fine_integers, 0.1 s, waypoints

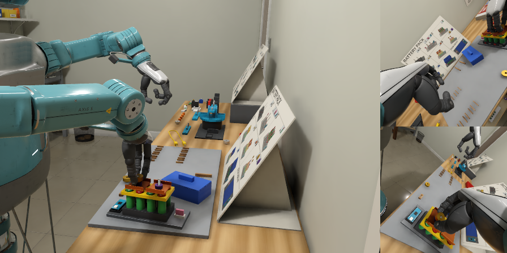R 478 -65 109, 0 -1 -100, 11 99 -1, 20, tips 15 27 125, 24 61 125, 7 62 126. L 436 266 198, -1 0 -100, -97 25 1, 12, tips 18 -28 107, 18 -66 108, 6 -44 74. Camera 700 -760 442, -14 95 -28, 99 15 2
47764,-6474,10931,-1713,-31332,146,1966,1469,2709,12454,2405,6111,12537,676,6240,12621,43628,26607,19821,19242,-24795,-110,1175,1764,-2784,10659,1791,-6566,10822,638,-4352,7381

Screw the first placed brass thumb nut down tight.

47888,-6557,11023,-7410,-30562,105,249,1569,4009,12154,2305,5711,12437,576,5540,12321,43648,26586,19823,19155,-24893,-63,1170,1758,-2791,10659,1792,-6502,10817,640,-4359,7367
